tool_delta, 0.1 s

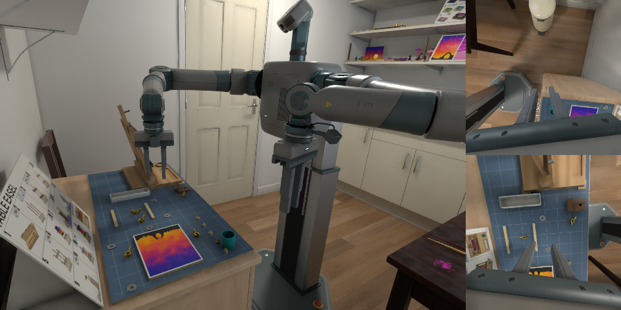R -261 376 873, 1 100 1, 95 -1 31, 41. L 156 308 574, 0 100 0, -69 0 -72, 30. Base. Camera 1324, 2 31 95, 100 -5 0

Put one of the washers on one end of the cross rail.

R426482535501499502500 L500500500 B500500500
